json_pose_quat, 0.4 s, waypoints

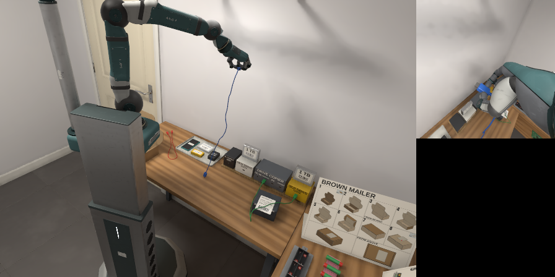R 354 -404 645, 48 0 -88, -1 -100 -1, 5, tips 18 33 106, 18 61 107, 6 45 63. Base. Camera -804 -560 1005, 82 20 -54, 27 -96 6
{"arm": {"position": [0.354, -0.404, 0.645], "rotation": [0.003, -0.969, 0.005, -0.247], "gripper": 0.005, "thumb": [0.018, 0.033, 0.106], "index": [0.018, 0.061, 0.107], "middle": [0.006, 0.045, 0.063]}, "base": [0.000, 0.000, 0.000]}

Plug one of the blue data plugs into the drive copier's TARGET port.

{"arm": {"rotation": [0.003, -0.969, 0.004, -0.247], "gripper": 0.000, "thumb": [0.018, 0.037, 0.104], "index": [0.018, 0.057, 0.105], "middle": [0.006, 0.046, 0.063]}}
